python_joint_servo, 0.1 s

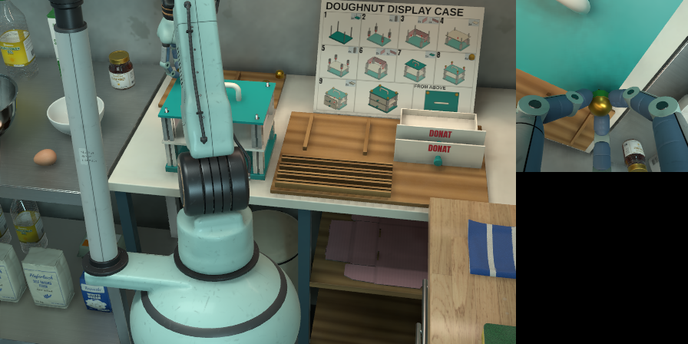R joints -22 22 89 -3 62 -66, 479 199 196, 0 1 -100, 2 100 1, 19, tips 0 -19 145, 14 8 144, -15 8 144. Torso joints 280. Base. Camera -1022 -283 1088, 77 15 -61, 17 -99 -3
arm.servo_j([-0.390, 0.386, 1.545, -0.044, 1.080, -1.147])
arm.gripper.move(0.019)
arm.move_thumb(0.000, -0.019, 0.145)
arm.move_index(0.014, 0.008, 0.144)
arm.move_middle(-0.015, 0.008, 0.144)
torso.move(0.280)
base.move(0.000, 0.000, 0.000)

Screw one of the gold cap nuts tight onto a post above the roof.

arm.servo_j([-0.390, 0.386, 1.547, -0.044, 1.076, -1.147])
arm.gripper.move(0.004)
arm.move_thumb(0.000, -0.010, 0.141)
arm.move_index(0.004, 0.000, 0.138)
arm.move_middle(-0.005, 0.002, 0.139)
